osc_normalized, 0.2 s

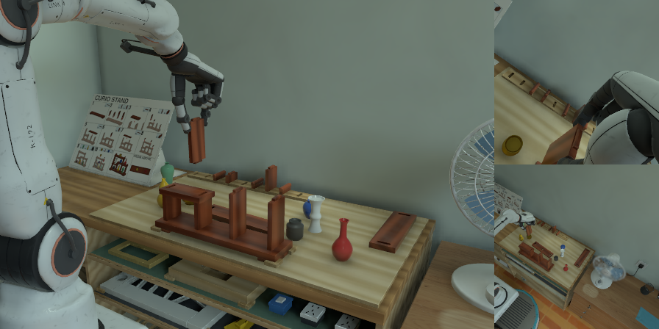R 595 109 264, 8 0 -100, 100 0 8, 30, tips 21 32 177, 21 102 178, 9 64 89, -14 60 80, -31 59 72. Base. Camera -297 -606 475, 82 51 -28, 53 -85 0

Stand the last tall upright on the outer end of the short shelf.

[-0.240, 0.003, 0.011, 0.000, 0.000, 0.000, 0.78, 0.000, 0.000, 0.000, 0.000, 0.000, 0.000, 0.000, 0.000, 0.000, 0.000, 0.000, 0.000, 0.000, 0.000, 0.000, 0.000, 0.000, 0.000]
